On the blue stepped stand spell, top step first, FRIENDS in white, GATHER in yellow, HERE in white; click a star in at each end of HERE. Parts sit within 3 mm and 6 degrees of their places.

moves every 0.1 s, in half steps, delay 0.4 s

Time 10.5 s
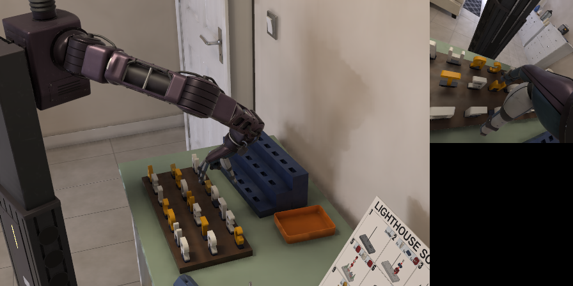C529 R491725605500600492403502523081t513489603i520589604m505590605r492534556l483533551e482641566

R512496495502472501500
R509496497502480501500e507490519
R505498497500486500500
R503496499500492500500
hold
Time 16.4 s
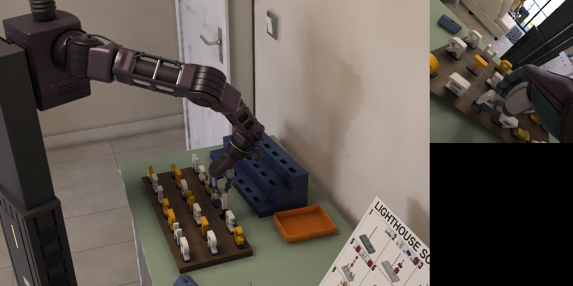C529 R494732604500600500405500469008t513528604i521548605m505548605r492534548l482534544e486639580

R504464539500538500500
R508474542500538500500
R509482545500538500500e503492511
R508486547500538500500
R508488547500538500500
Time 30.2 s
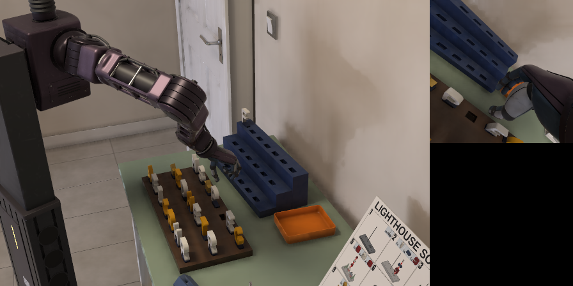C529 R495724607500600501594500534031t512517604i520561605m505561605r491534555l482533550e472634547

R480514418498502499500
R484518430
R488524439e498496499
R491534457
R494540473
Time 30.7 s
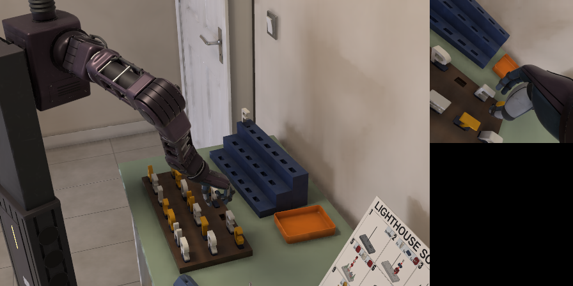C529 R489728580500600501594500533031t512517604i520561605m505561605r491534555l482533550e462629535

R497540489
R497536497e514530517
R497528501
R497520501
R499510502
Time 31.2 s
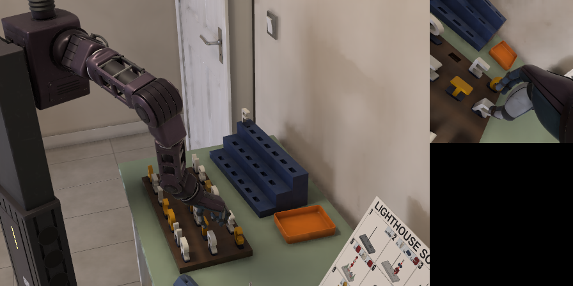C529 R486736566500600500595500532031t512517604i520561605m505561605r491534555l482533550e462629535

hold
hold
hold
hold
hold
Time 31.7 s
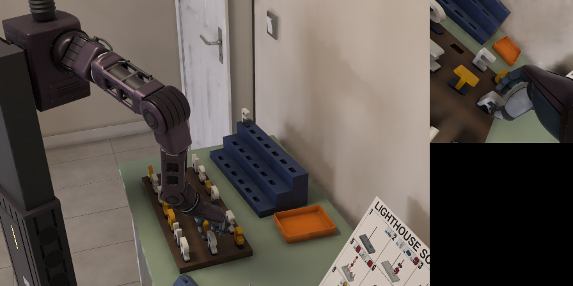C529 R486743565500600500595500532031t512517604i520561605m505561605r491534555l482533550e465635539

R503500505
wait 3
Rt500505500i500495500m500495500
hold
Rt500505500i500495500
Rt500504500i500495500m500495500
Rt500504500i500495500m500495500
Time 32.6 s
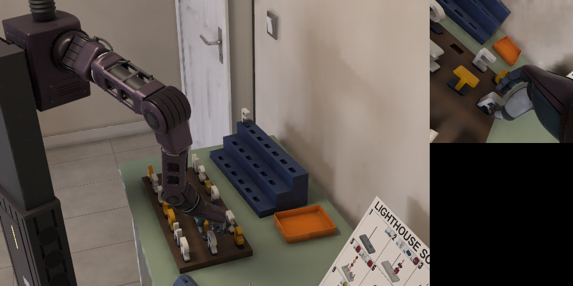C529 R486743565500600500595500532031t512517604i520561605m505561605r491534555l482533550e465635539

Rt500504500i500495500
Rt500504500i500495500m500495500
Rt500504500i500495500m500495500
Rt500501500i500494500m500495500
Rt500505499i499498499m500499499
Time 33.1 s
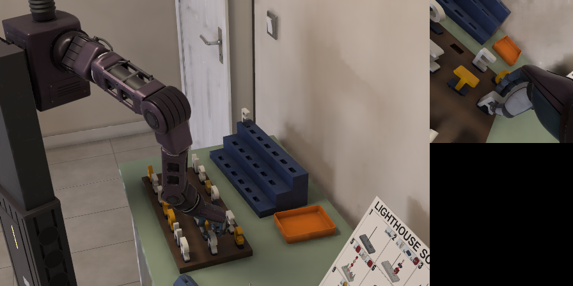C529 R486743565500600500595500532017t512524604i520553605m505554605r491534555l482533550e465635539

Rt501514495i498495497m500496497r500500499l500500498
Rt503523491i498492496m500493496r500500497l501500498
Rt503523491i498490496m500491496
Ri498488495m500490495l501501498
Rr500500498
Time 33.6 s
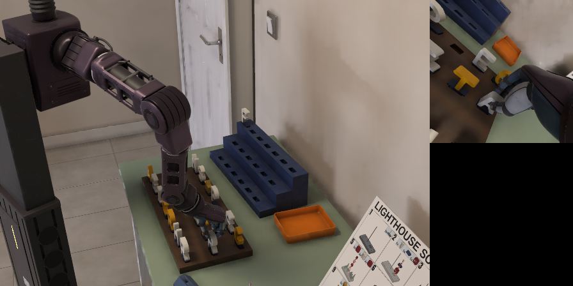C529 R486743565500600500595500532011t512525605i521548606m505549606r491534555l482533550e465635539

Ri498488496r500500498l500500498
Ri498489496r500500498l500500498
R499496502
R499494502m498490495r500500498l500500498
R499488502
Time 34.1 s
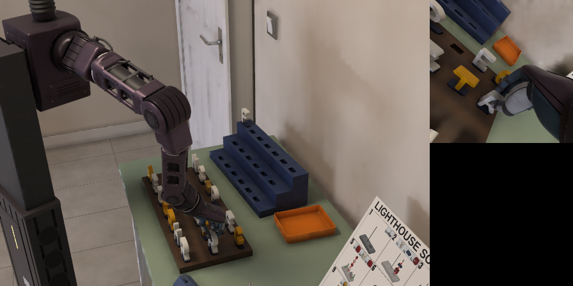C529 R486743565500600500595500532008t512528604i520549605m506549605r491534552l483533547e465635539

R499480502
R499466502r500501498l500501499
R499454502
R499444502
R497436501
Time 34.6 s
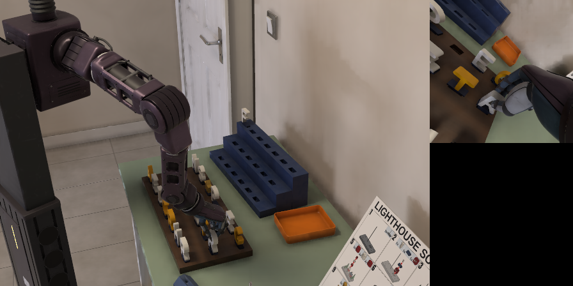C529 R486742565500600500595500532008t512528604i520549605m505549605r492534549l482533544e465634538

R500436506
R501440515
R504454533
R510468554
R513480571500498500500
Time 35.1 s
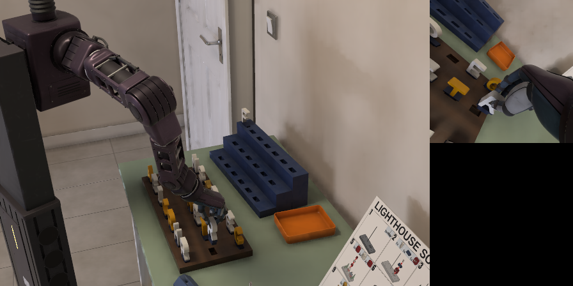C529 R486730565500600500595500532008t512528604i520549605m505549605r492534548l482534543e457625531

R515486585
R517490593
R517492600500498500500
R516492602
R517492600
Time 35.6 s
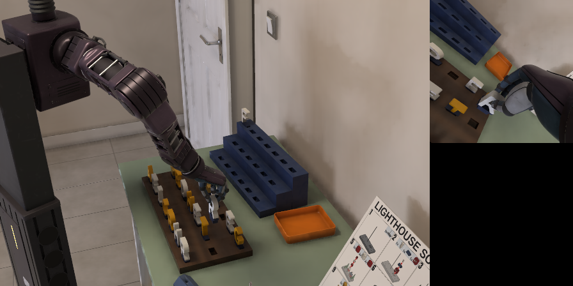C529 R488719573500600500595500532008t512528604i520549605m505549605r492534548l482534543e455621529

R519492598500498500500
R519492598
R517492598
R517492600500498500500
R517492598
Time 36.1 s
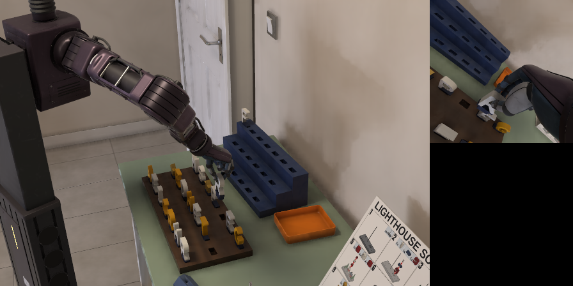C529 R492717600500600500594500534008t512528604i520549605m505549605r492534548l482534543e466631539

R515492597501498498500
R513492597e532520577
R513492597501498498500
R516492595500498500500
R516490595500498500500
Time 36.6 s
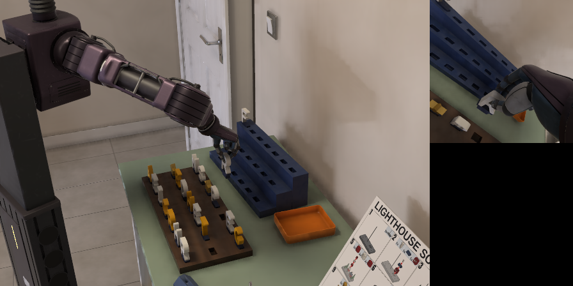C529 R498715625499600500594501535008t512528604i520549605m505549605r492534548l482534543e477641556

R515490597e517508585
R515492599
R517492598501498498500m500491496r500501499l500501499
R517490598
R517490591
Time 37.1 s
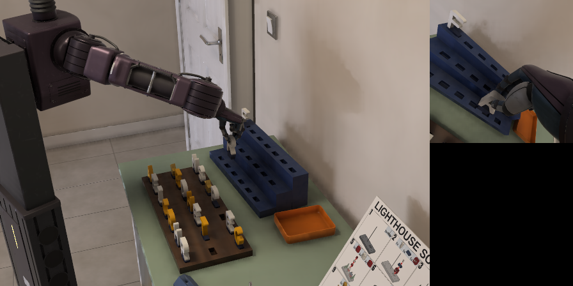C529 R502713650500600500593500536008t512528604i520549605m505549605r492534548l482534543e484646577

R518490588502498501500e491496583
R522492576
R528494563
R535496549
R538498533
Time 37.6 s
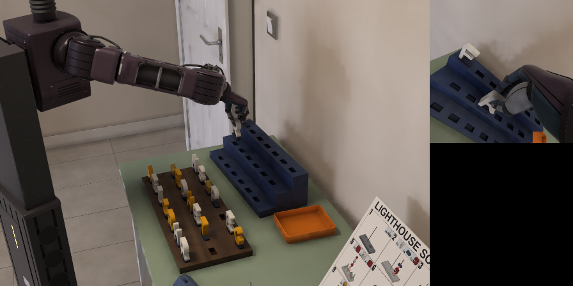C529 R507711676500600500593500537008t512528604i520549605m505549605r492535547l481535543e485648601

R538502520
R530508512
R520512509
R509512505
R503508503
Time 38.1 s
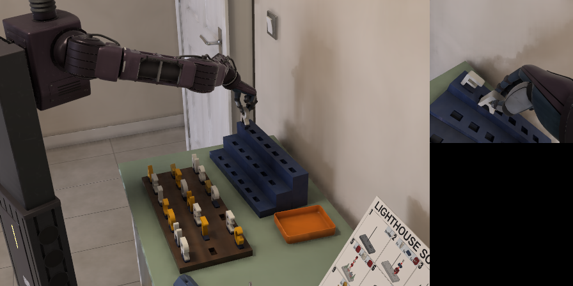C529 R516710691499600500592501538008t512528604i520549605m505549605r492535547l481535542e481648617

hold
hold
hold
hold
hold
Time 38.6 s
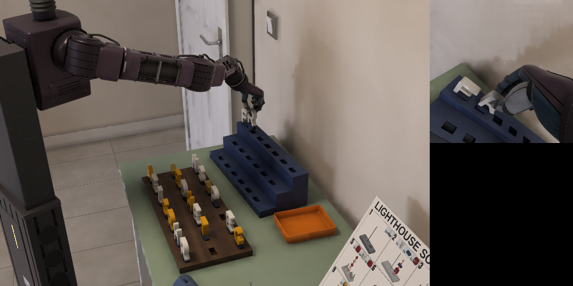C529 R521713693499600500592501538008t512528604i520549605m505549605r492535547l481535542e479649622

R496498499
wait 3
R496500501
R496502499502502494500
R494506498505502491500
R496508499
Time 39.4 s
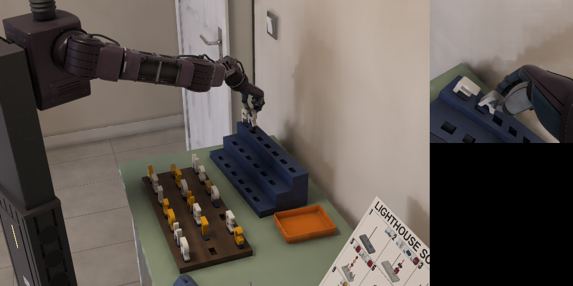C529 R521713693500600500592500538008t512528604i520549605m505549605r492535547l481535542e479649622

R496510501
R496510501
R496508501
R498508499
R498508499
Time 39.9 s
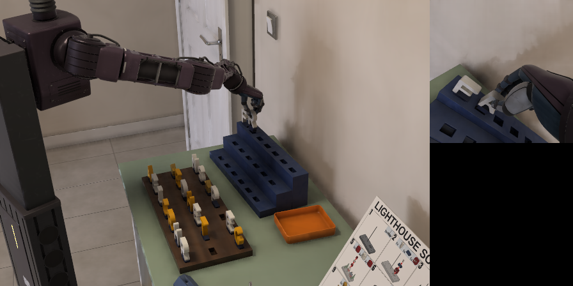C529 R521714693503600503593496537008t512528604i520549605m505549605r492535547l481535542e479650621

R497508501
R497508501
R498508499
R498508499
hold
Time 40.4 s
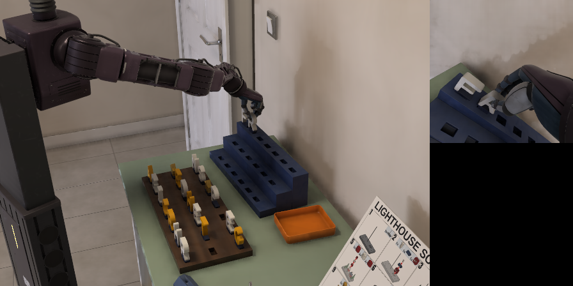C529 R521717693503600503593496537008t512528604i520549605m505549605r492535547l481535542e478652621

hold
Rt502516494i499492497m499493497r500501500
Rt501505498i500497499m500498499
Rt500499500i500501500m500501500r500499500
Rt500497500i500503500m500503500r500499500
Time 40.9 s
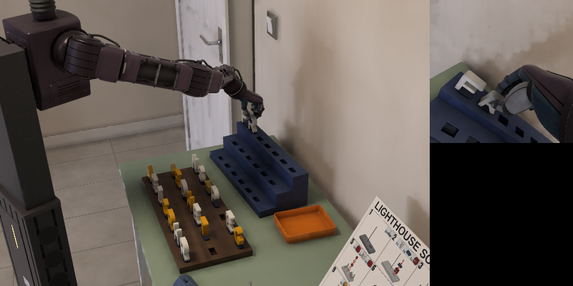C529 R521719693503600503593496537008t512528604i520549605m505549605r492535547l481535542e478653622

Rt500496500i500505500m500505500
Rt500490500i500512500m500511500r500499503l500499503
Rt500492500i500510500m500509500
Rt500495500r500499506l501498505
Ri500502500l500500503
hold
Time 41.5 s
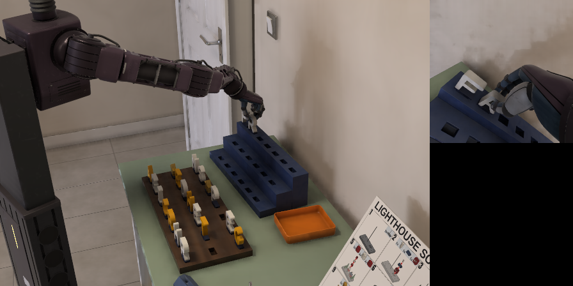C529 R521719693503600503593496537013t512525604i520551605m505551605r492535547l481535542e477653622

Rr500500502l500500501
Rr500500502l501499503
Rr500500502
hold
hold
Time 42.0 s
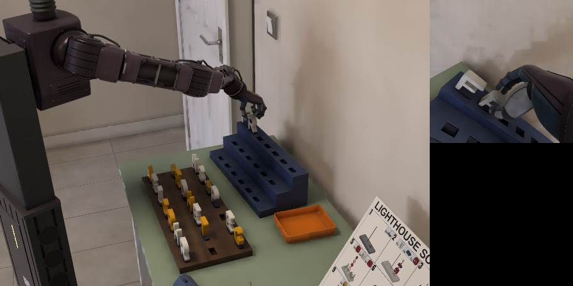C529 R521719693503600503593496537031t512518604i520561605m505561605r492534553l481534547e477653622

R497488501
R496476501
R495464496
R490460491
R478468483
R467480473502502501500
R456494461
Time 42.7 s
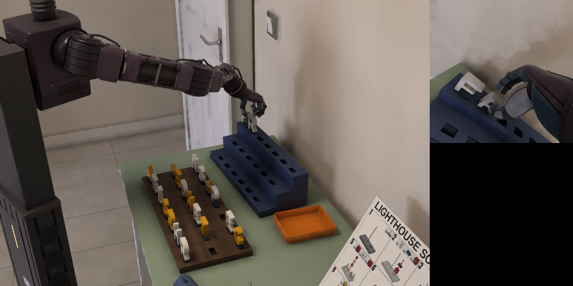C529 R521717693503600503593496537031t512518604i520561605m505561605r492534555l482533550e478652622

R446504453504500501500
R438512445504500501500e512506437
R429518438504502501500
R429522433503502503500
R429522433505500504500
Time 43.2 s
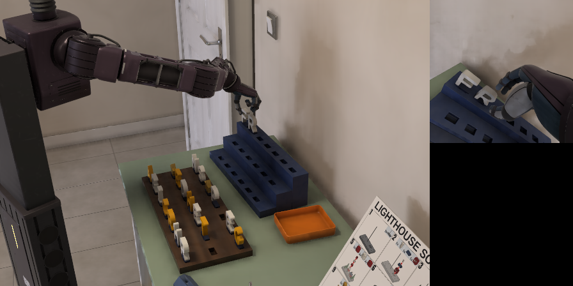C529 R515711687503600504593495536031t512518604i520561605m505561605r492534555l482533550e482650612

R429522433506500502500e495514437
R429522433506502502500
R430522436505502504500
R429522438505502504500
R429524438504502501500e484516451
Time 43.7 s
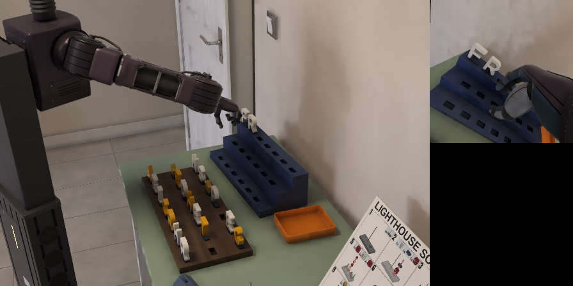C529 R498715671502600508593495536031t512518604i520561605m505561605r492534555l482533550e483654594

R429524438504502501500
R435522446506500502500
R444518453
R451516457503500503500e462534448
R451516455503502503500e437552428
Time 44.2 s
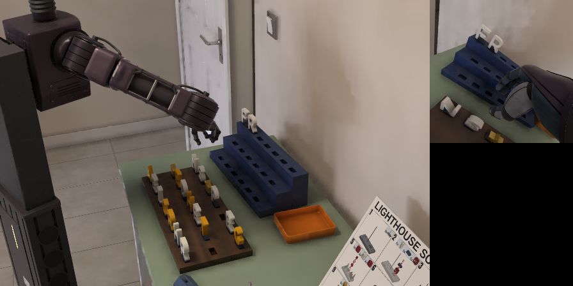C529 R479721655501599514594494534031t512518604i520561605m505561605r492534555l482533550e480658580

R451514451504502501500e435544427
R447514450
R443518448504500501500e461510452
R440522450504500501500
R444528453504502501500e451512455
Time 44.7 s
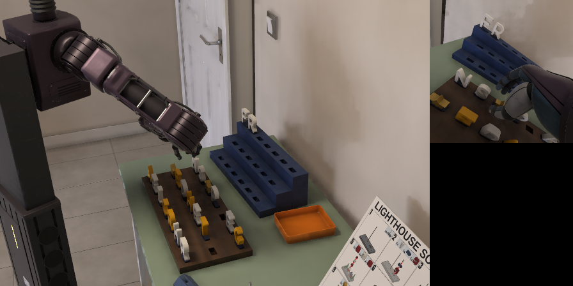C529 R466725643499599517594495533031t512518604i520561605m505561605r492534555l482533550e471666567

R453534462e449514461
R465540470e453514468
R478542483e463514478
R490540493e468516488
R496534501
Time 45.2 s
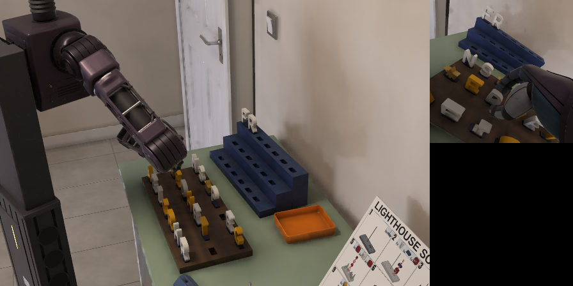C529 R451730628499598521595495532031t512518604i520561605m505561605r492534555l482533550e459671554

R499526502
R499518502
hold
hold
hold
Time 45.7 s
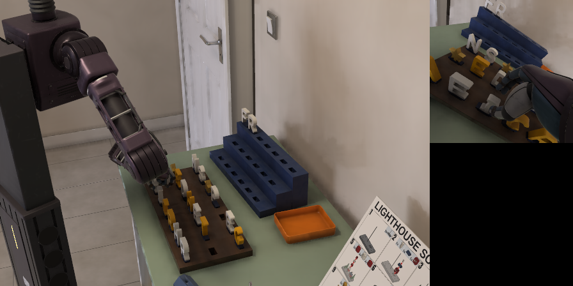C529 R446741624499598521595495532031t512518604i520561605m505561605r492534555l482533550e449675549

hold
hold
R501500504
hold
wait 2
R499500504
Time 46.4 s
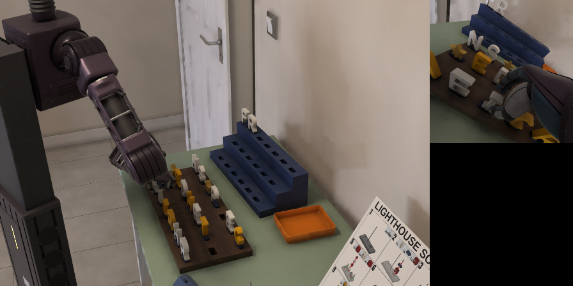C529 R446743624499598521595495532031t512518604i520561605m505561605r492534555l482533550e449675550

R498500506
hold
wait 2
Rt500504500i500494500m500496500
hold
Rt500504501i500494500
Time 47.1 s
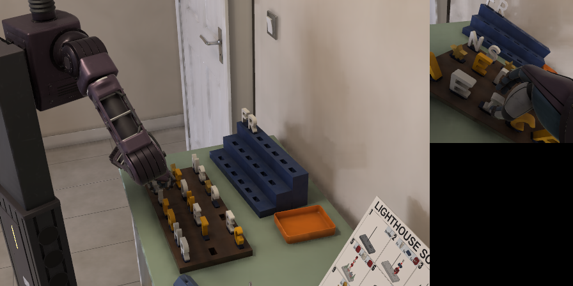C529 R446743625499598521595495532031t512518604i520561605m505561605r492534555l482533550e448676550

Rt500504500i500494499m500496500
Rt500504500i500494500m500496501
Rt500505500i500495500
Rt500504500i500496500m500495500
Rt500504500i500494500m500494500
Rt500500499i500499500m500494500
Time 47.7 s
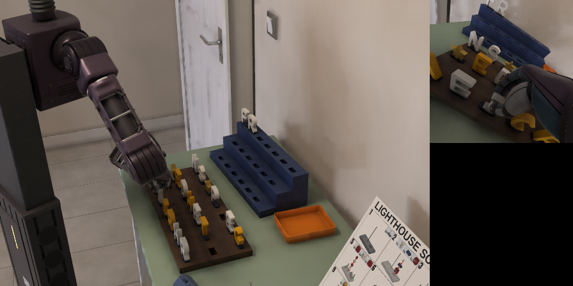C529 R446743625499598521595495532019t512523605i520553605m505556605r492534555l482533550e448676550

Rm500495500
Rt501507499i499496499m500498499
Rt502517496i498492497m500496497r500500498l500500498
Rt503524492i498488496m499493495
Rt503524491i497487495m499490495r500500497
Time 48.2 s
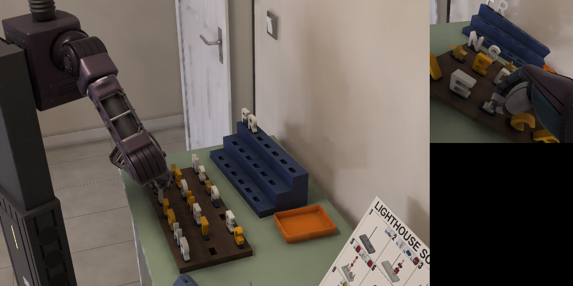C529 R446743625499598521595495532012t512525605i521549606m505549606r492534555l482533550e448676550

Rm499489495l501500498
Rr500500498
R501496503r500500498l501500498
R501486503r500500498l500500498
R499476504e495494488
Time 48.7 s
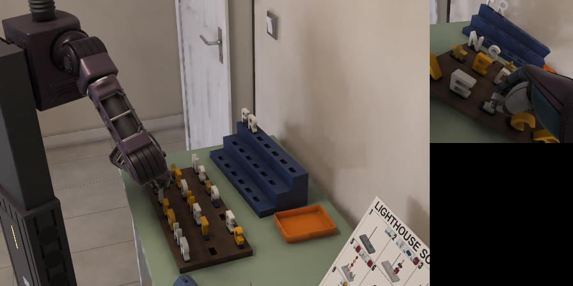C529 R446743625499598521595495532008t512528605i520548606m505549605r492534553l482533548e448676550

R499464502m500490495r500500498l500500498e491492482
R497452501e490490480
R499442502e490490478
R499438504t503523490r500501498l500501499e486490479
R506440508e486494483
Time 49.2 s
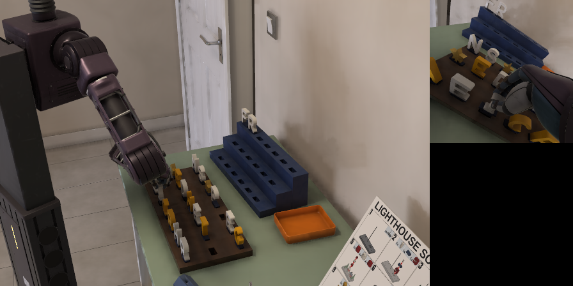C529 R446739625498598521595495532008t512527605i520548606m505548605r492533550l482533546e448675549

R514446515500498500500e492498491
R529458526e497506503
R545468537t502523491i498486494r499501499l500501499e501514515
R559478546
R572486552501498498500
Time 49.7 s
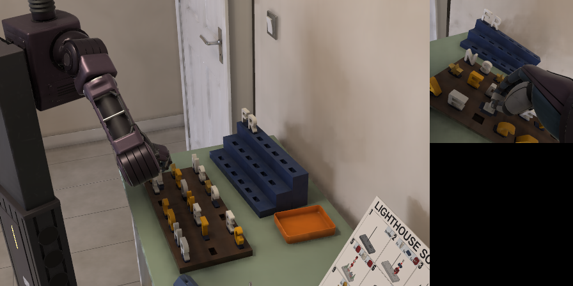C529 R447724625498598521595495532008t512528604i520548606m505548605r492534548l482534544e445673545

R581490557
R581490557500498500500t504523491i496489496r500501500
R578488558502498501500e549496549
R576488558
R580488559500498500500
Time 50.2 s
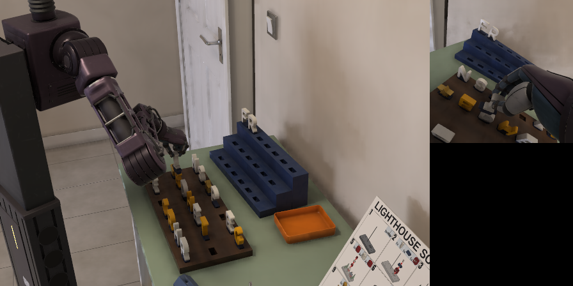C529 R459718634498598521594495533008t511527604i522546605m505549605r491535547l482535543e448676550

R578486558500498500500t505524491i496488495
R578486558501498498500e537494556
R577486556501498498500
R579486556
R579488554500498500500
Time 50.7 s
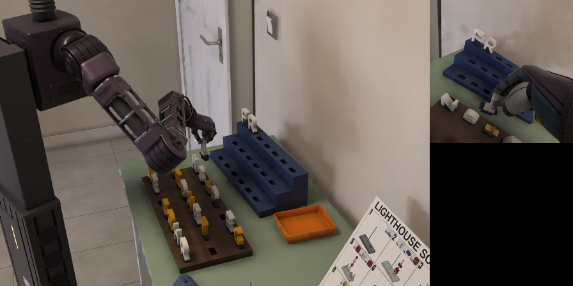C529 R482715651497598521594495535008t511527604i521547606m505549605r492536547l482535543e459677564

R577488556
R571488554501498498500
R564488550501498498500
R560492542
R554494534
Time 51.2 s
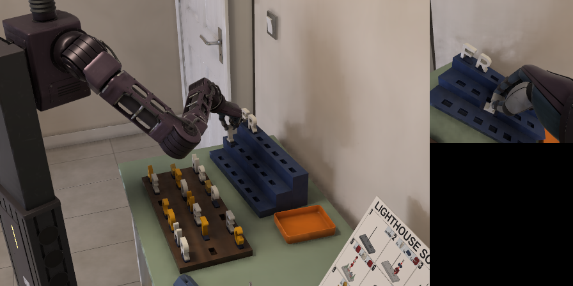C529 R503712665497598521593495537008t511527605i519547606m505549605r492536547l482535543e468675579

R548498526
R540502519
R531510514
R520512509
R510514503
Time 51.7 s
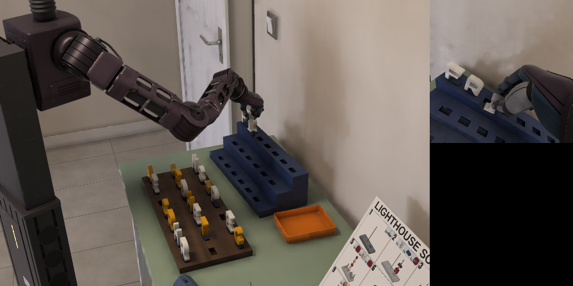C529 R519710676496598521593495538008t511527605i519547606m505549605r492536547l482535543e473672595

R502508501
R498504499
hold
hold
hold
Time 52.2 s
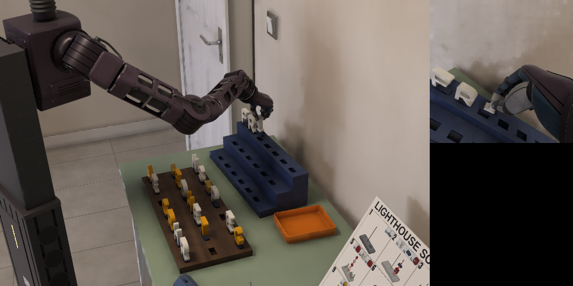C529 R527712679497598521592495538008t511527605i519547606m505549605r492536547l482535543e474670602

hold
hold
R496498501t506523491i499487494
hold
R496498499
R496498499
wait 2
R498502499499508502500
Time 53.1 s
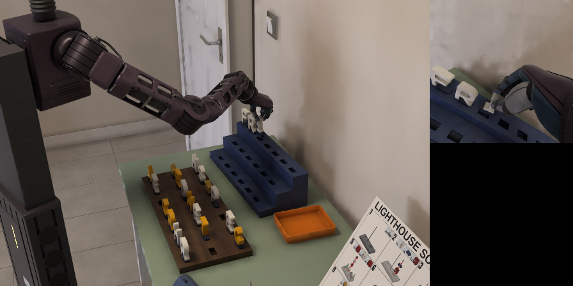C529 R527713679497598521593495538008t512527605i521547606m505549605r492536547l482535543e473670602

R498508499498514506500
R498510499499512504500
R498510499
R496510499
R496510499
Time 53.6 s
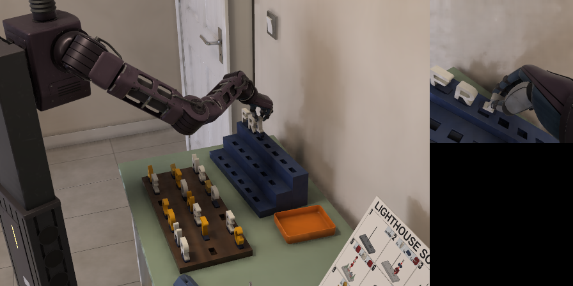C529 R527714679496598521594496534008t513527605i521547606m505549605r492536547l482535543e473670602

R497510501
R497512501
R497510501
R496510499
hold
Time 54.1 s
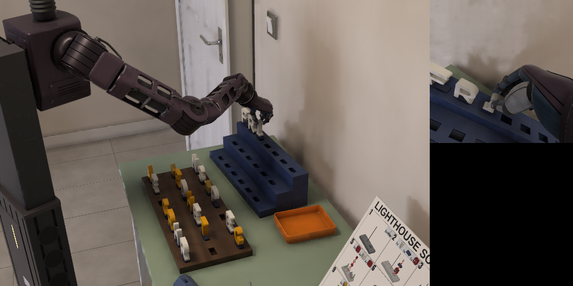C529 R527717679496598521595497531008t513527605i521547606m505549605r492536547l482535543e472671603

hold
R498498499
hold
hold
hold
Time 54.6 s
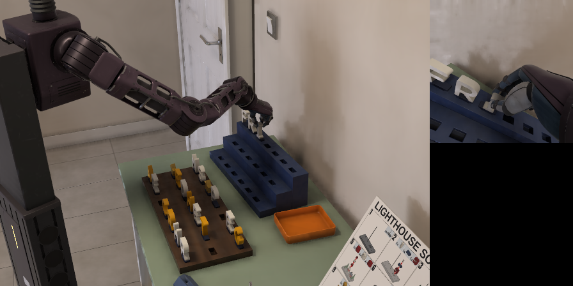C529 R527719679496598521595497531008t513527605i521547606m505548605r492536547l482535543e471672604

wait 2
Rt502515495i497492497m500494497
Rt500503500i500499500m500499500
Rt500498500i500502500m500502500
Rt500496500i501504500m500504500
R497500501t500493499i500511500m500508500r500499501l500499501
Rt500490499i499514499m500511500r500498503l500499503
Rt500494500i499510500m500508500r500499505
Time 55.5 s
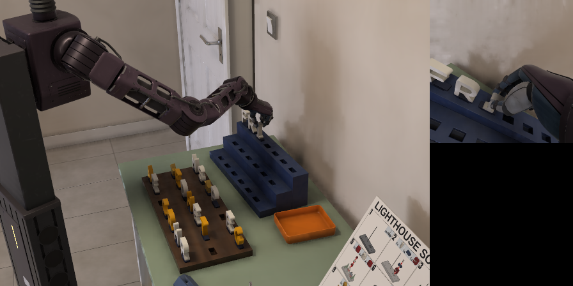C529 R527719679496598521595497531010t513526605i521548606m506549606r492536547l482535543e472672604

Rt500498500i499504500l501499505
Ri499500500r500500502l500500503
Rr500500502
Rl500500501
Rr500500502l500500501
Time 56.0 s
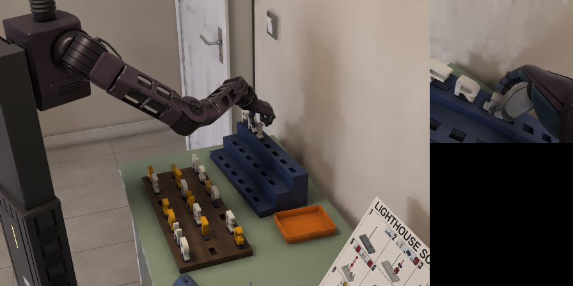C529 R527719679496598521595497531032t512517605i521561605m506560605r492534551l482534546e471672604

Rr500500502
Rl500500501
Rr500500502l501499501
R496494499
R496484501
R496474499
R495464496
R493462487
